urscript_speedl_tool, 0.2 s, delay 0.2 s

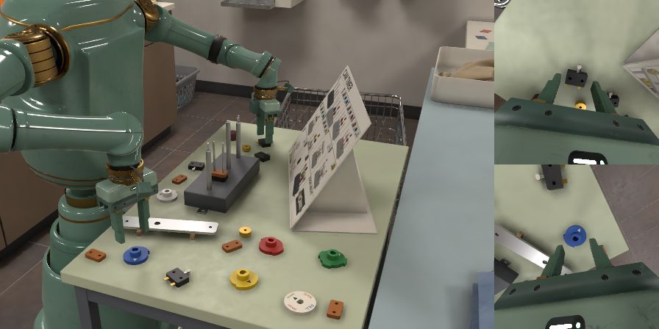R -228 594 904, 0 100 0, -68 0 -73, 48. L 56 630 1480, 0 100 0, 35 0 -94, 57. Base. Camera 662, 0 44 90, 100 0 0

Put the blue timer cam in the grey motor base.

speedl(in_tool([0.001, -0.005, 0.028, 0.00, 0.00, 0.00]), a=5) # right
rq_move(143) # right
speedl(in_tool([0.000, 0.000, 0.000, 0.00, 0.00, 0.00]), a=5) # left
rq_move(122) # left
set_base([0.000, 0.000, 0.00])
